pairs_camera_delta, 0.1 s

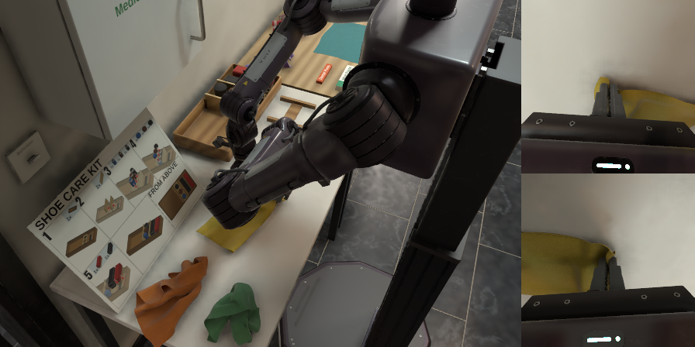R -26 41 1319, 11 73 68, 41 -65 64, 3. L 53 65 1292, -24 57 78, -40 68 -62, 2. Base. Camera 1781, 0 -67 -74

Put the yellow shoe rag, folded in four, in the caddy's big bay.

R: position x=+1 y=+3 z=+2 rotation rx=-0.1 ry=+0.1 rz=-0.2 grip=+1 | L: position x=+0 y=+0 z=+0 grip=+1 | base forward=+0 left=+0 turn_left=+0.0
